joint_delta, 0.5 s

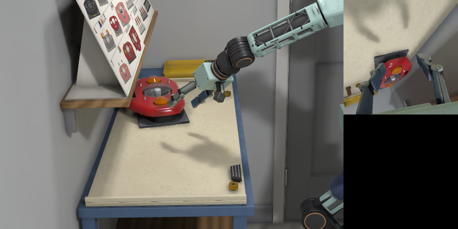R joints -75 38 -67 105 -7 29 85, 615 83 137, 60 -42 -68, 74 61 27, 82. Torso joints 230. Base. Camera 524 1719 809, 7 -91 -40, -100 -6 -5

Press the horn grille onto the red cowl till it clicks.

R394470510548387517584507 B500500500
